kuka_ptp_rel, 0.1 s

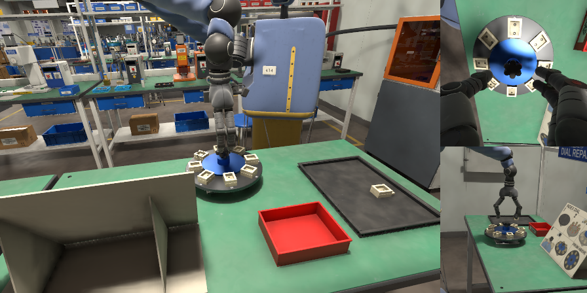R joints 126 32 -120 112 -70 24 142, 712 -156 162, -1 0 -100, 91 40 -1, 84, tips 0 -54 177, 15 53 178, -15 53 178. Torso joints 555. Camera 1352 16 473, -86 -24 -46, -25 97 -4

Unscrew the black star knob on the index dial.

PTP_REL {A1 -0.30, A2 -0.05, A3 -0.01, A4 0.02, A5 0.12, A6 -0.29, A7 0.10}
GRIP(80.7)
SET_thumb({thumb_x 0.0, thumb_y 3.0, thumb_z 0.0})
SET_index({index_x 0.0, index_y -3.9, index_z 0.0})
SET_middle({middle_x 0.0, middle_y -3.9, middle_z 0.0})
